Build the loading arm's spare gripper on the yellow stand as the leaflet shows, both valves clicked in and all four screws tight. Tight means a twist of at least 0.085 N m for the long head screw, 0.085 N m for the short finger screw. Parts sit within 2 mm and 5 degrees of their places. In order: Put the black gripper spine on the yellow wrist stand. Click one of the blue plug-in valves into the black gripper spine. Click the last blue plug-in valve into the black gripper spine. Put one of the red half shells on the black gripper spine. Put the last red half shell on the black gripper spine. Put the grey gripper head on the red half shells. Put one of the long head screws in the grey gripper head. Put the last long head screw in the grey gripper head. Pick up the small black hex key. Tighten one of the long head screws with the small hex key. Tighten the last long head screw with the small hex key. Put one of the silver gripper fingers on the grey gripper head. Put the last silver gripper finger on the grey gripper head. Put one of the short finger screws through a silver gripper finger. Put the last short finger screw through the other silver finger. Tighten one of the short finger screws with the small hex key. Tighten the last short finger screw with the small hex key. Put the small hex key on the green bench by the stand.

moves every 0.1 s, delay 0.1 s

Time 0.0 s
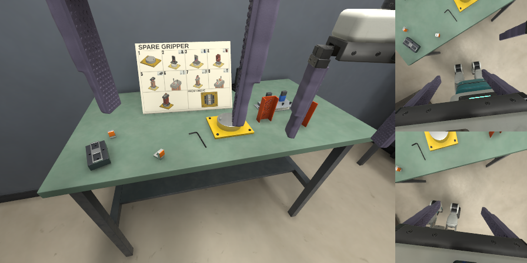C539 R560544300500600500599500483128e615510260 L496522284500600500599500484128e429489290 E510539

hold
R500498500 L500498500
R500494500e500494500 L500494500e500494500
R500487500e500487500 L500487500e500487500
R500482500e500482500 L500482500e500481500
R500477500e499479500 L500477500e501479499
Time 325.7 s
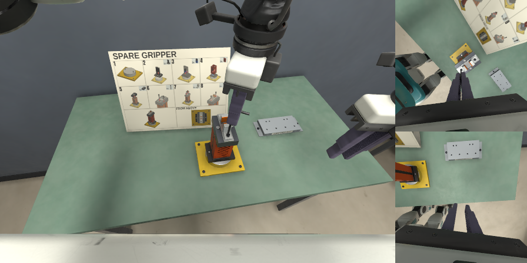C554 R590589296500600501600500494024e639529240 L523573310500600500528500596004e449505297 E500554

L500500501500447500500
L500500501500447500500
L500500501500448500500
L499500501500448500500
L499500501500447500500e503487494
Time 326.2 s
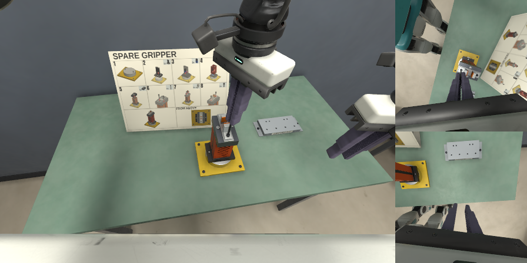C554 R590589296500600501600500494024e639529240 L523573311500600500435500576004e450500295 E500554

L499500501500447500500
L499500500500447500500
L498500500500447500500
L499500500500447500500
L499500499500448500500
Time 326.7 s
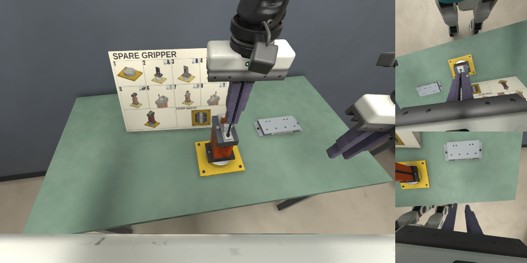C554 R590589296500600501600500494024e639529240 L522573311500600500401500486004e451493292 E500554

L499500499500448500500e506485490
L499500499500447500500
L499499500500451500500
L500499500500469500500
L500500500
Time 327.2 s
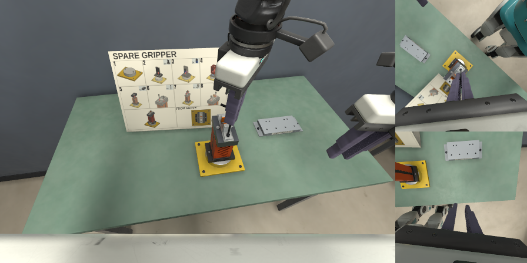C554 R590589296500600501600500494024e639529240 L522573310500600500452500412004e453486286 E500554

hold
hold
L500500500500500500500
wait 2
L500501501
L501503501
L501505500
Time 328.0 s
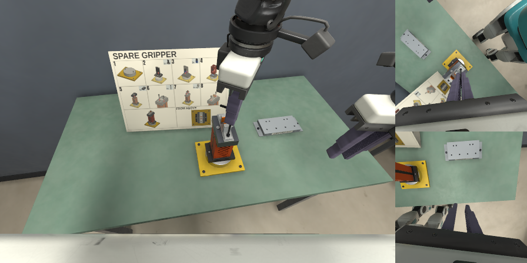C554 R590589296500600501600500494024e639529240 L522574310500600500455500410004e454485286 E500554

L500504500500502500500
L500502501500512500500
L500502501500522500500
L500502501500529500500
L500502500500532500500
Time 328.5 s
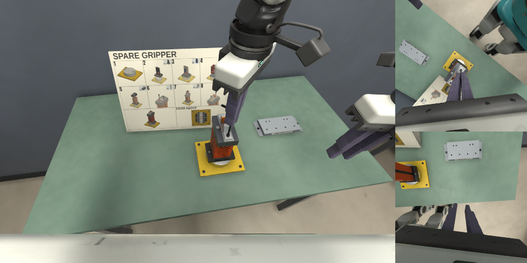C554 R590589296500600501600500494024e639529240 L522575311500600500437500423004e454487287 E500554

L500502500500532500500
L500502500500532500500
L500501500500533500500
L500500500499533500500
L500500500499532500500
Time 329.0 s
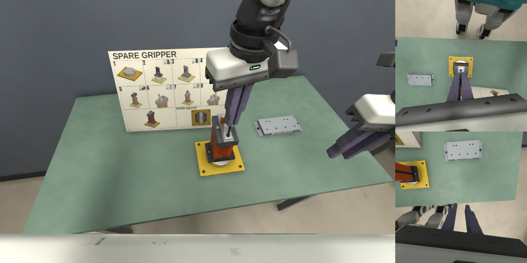C554 R590589296500600501600500494024e639529240 L522575311500600500404500473004e452492291 E500554

L500500500500532500500
L500500500500532500500
L500500500500494500500
hold
hold
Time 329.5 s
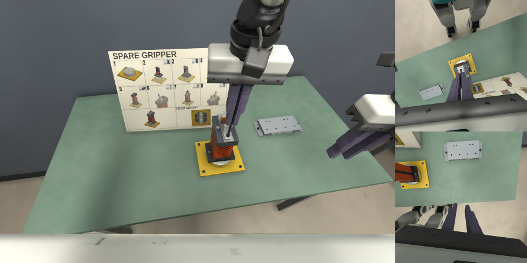C554 R590589296500600501600500494024e639529240 L522575311500600500400500498004e451495292 E500554

hold
hold
L500500500500508500500
L500500500500515500500
L500499500500517500500
L500499500500516500500
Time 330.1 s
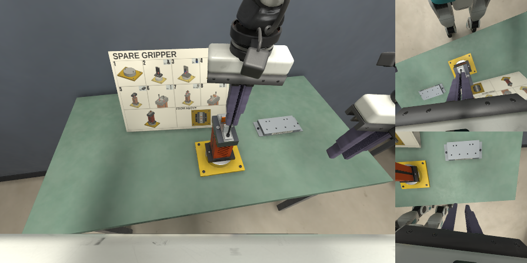C554 R590589296500600501600500494024e639529240 L522575311500600500400500509004e451495293 E500554

L500499500500510500500
hold
hold
L500500500500493500500
L500500500500487500500
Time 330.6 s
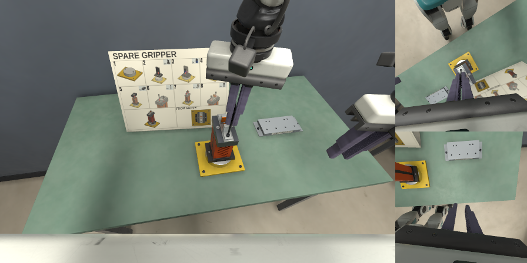C554 R590589296500600501600500494024e639529240 L523575311500600500403500523004e450497293 E500554

L500499500500489500500
L500498500500494500500
L500497500500496500500
L500497500500497500500
L499496500
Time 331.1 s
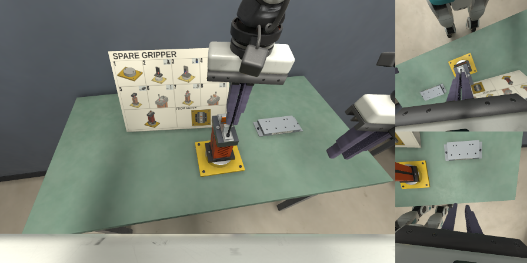C554 R590589296500600501600500494024e639529240 L523574311500600500400500507004e451495293 E500554

L499496500
hold
hold
hold
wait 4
R489498502501507501500 L500489500
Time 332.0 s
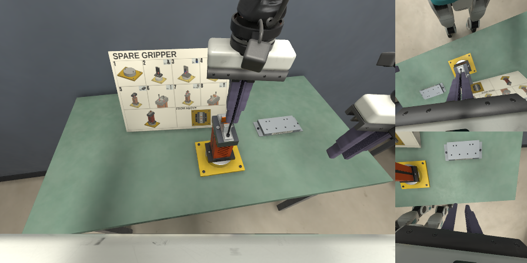C554 R590589296500600501600500494024e639529240 L522573311500600500400500506004e450495292 E500554

R477495504502516502504 L499479500499498500500
R465494505503523503500 L491480498494488498500
R458494507504528505500 L483489495490477496500
R453494510505531505500 L477499494487472496500
R451493511505532506505 L476507493485471497500
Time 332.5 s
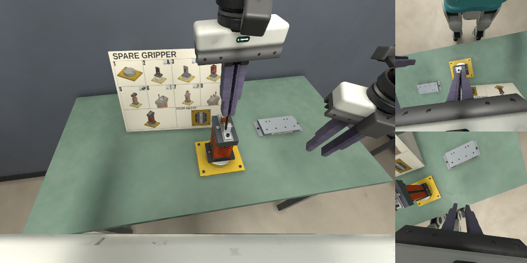C554 R573586298496600507590507458028e637527248 L517566309505599491402504482004e445493292 E500554

R450495507504532507500e483491536 L476510492483471499500
R450496504503532508497e480490536 L476510492483471501500e472509501
R451497500503531509500e478492534 L476510492482472502500e474509500
R451498496502531510500 L476510493482473503500
R452499494502531510500 L476510493481473504500
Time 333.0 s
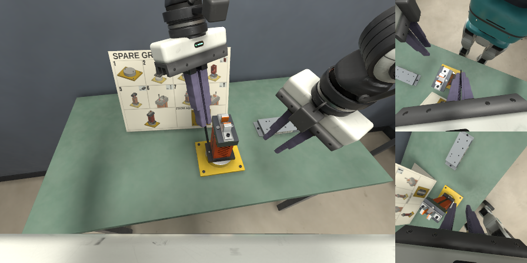C554 R546584301491598518550520416029e627523269 L504571305518592466425490434004e428498293 E500554

R453499493502531511500 L476509493481473506500
R453499493501531512500 L476509494480475507500
R453497492501531512500 L477509494479476508500
R454496492500530512500e457490529 L477510493478476509500
R454495492500530513505e455491526 L476510493478477510500
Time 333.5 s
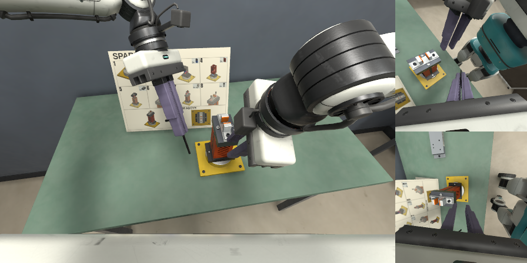C554 R520582296485595528491526404026e608520287 L492576301530578445467454417004e416505292 E500554

R453495493500530514500 L476511493478479511500
R452495493499529514500 L476511494477480512500
R452496493499529515500 L476511495477481513500
R453498493499528515500 L477511495478483513500
R458500492499526515497 L482508496482487510500
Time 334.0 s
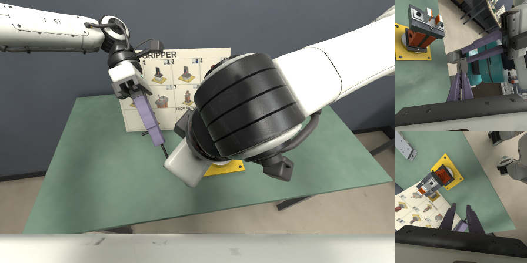C554 R494580293479591537436516424031e580518299 L479582298540558429511420441004e409513292 E500554

R465500493499523513500 L488505498488491507500
R474500495499517510500 L494503499494496504500
R481500496499511507500 L498501499498499502500
R490500498500505504500 L500500500
hold
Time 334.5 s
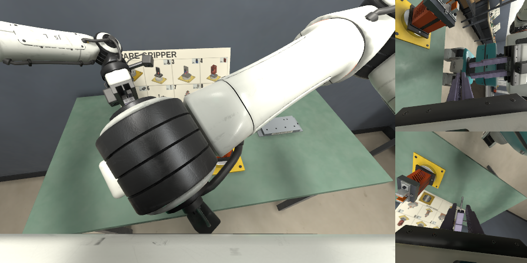C554 R479580289476587542414501449028e559520301 L474584297543550425525413457004e407517292 E500554

hold
R500501500500500500500
hold
R500500500
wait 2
R499508504500501500500
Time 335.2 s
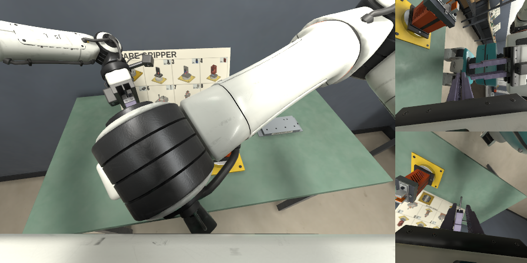C554 R479581289475587543414500450028e558521301 L474584297543550425525413456004e407517292 E500554

R498515508e502505501
R497517509
R496514508
R498508504
R499503501
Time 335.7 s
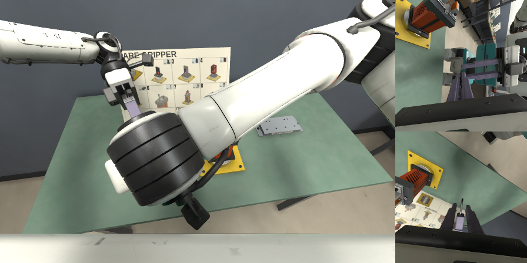C554 R477587293476587543413500450028e558523302 L474584297543550425525413456004e407517292 E500554

hold
R500500500500500500472
hold
hold
hold
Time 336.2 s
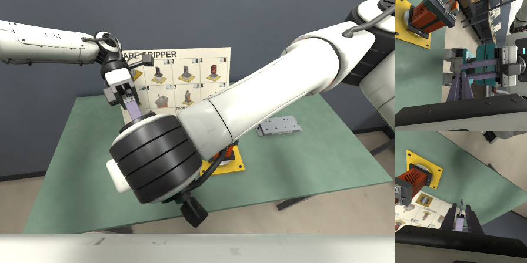C554 R477588293476587543413500450020e559524302 L474584297543550425525413456004e407517292 E500554

hold
L500500500500499499500
hold
hold
hold
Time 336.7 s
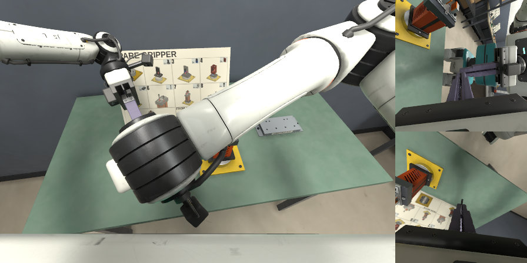C554 R477588293476587543414501450004e559524302 L474584297544550425524413456004e407517292 E500554

L500500500500500500520
hold
hold
hold
hold
hold
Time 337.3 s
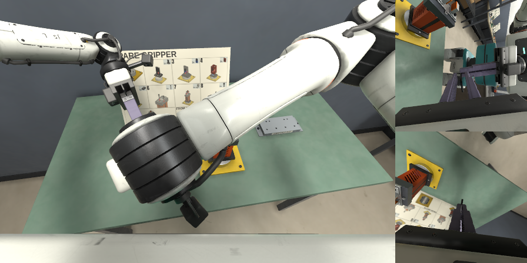C554 R477588293476587543413500450004e559524302 L474584297544550425524413456024e407517292 E500554

L498497503
L494492510
L490488516
L489487518
L490488516
L493491513
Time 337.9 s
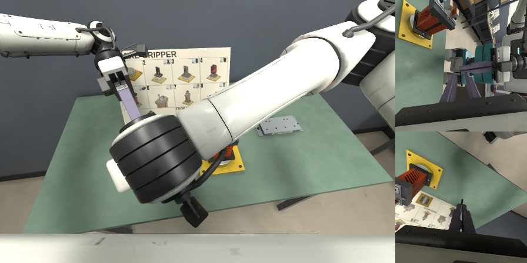C554 R477588293476587543413500450004e559524302 L470579303544550425524413456024e408517292 E500554

L496495508
L499498503
hold
L500500500
hold
R502506500498501499500 L493501502503501501500
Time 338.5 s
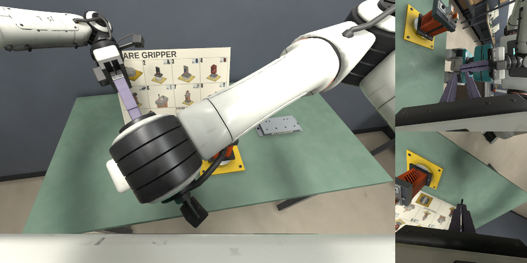C554 R477588293476587543413500450004e558524302 L468576307544550425524413456024e410517293 E500554

R505516501495502498500 L482503504510504503500
R510527501491504496500 L469505507518507505500
R515537501487506495500 L457507509524510507500
R517544500485506494500 L450507511527511509500e470478474
R517547501484507493500 L448505512529512509500e465482468
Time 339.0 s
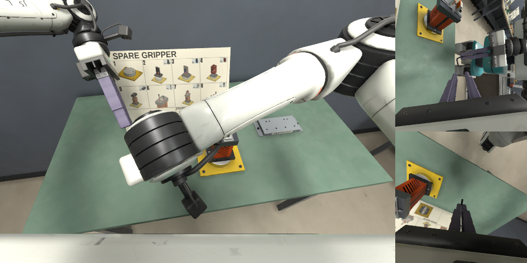C554 R481599294483593532410499456004e561530302 L456579309533570436525428435024e403510288 E500554

R517545500484507493500 L447503513529512509500e462490464
R517541500485506493500 L447503514529512509500e462497461
R515535501487505495500 L450502514527511509500e464506461
R511529500491504496500 L455500513524510508500e468510462
R507523501495503498500 L463500511519508506500
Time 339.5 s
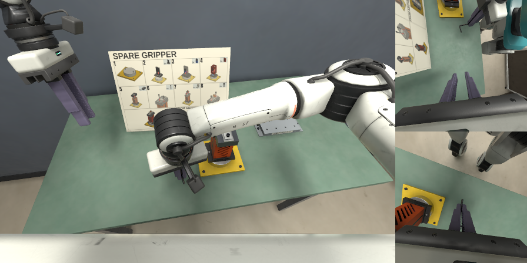C554 R490622294498600506406500467004e566543301 L427581316509597478515477404024e383506267 E500554

R505520501497501499500 L474501508514506505500
R504518502498501499500 L485502504508503503500
R502515502
R500511500 L499500500500500501500
R500505500 L500500500
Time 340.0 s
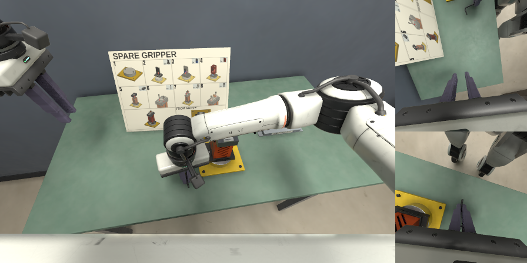C554 R493633295500600499405500470004e566550300 L415581320501600500507500400024e375510256 E500554

hold
hold
hold
R500501500
R501503500
R501506500
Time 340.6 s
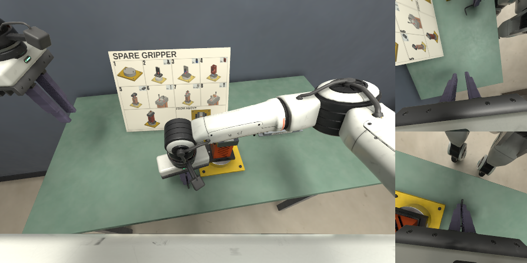C554 R493635295500600500405500470004e566550300 L415581320500600500507500400024e375510256 E500554

R500506501
R499506500500499500500
R500500500500500500500
hold
hold
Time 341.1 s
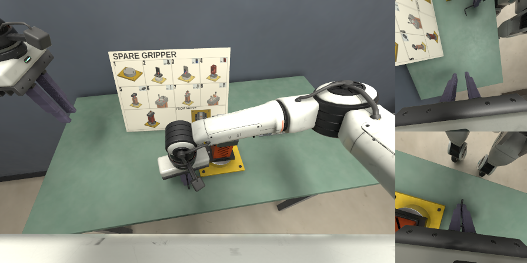C554 R493636295500600499405500470004e566551299 L415581320500600500507500400024e375510256 E500554

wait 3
R500500500500500500521
R500500500500499500500
hold
R499501500
R499500500
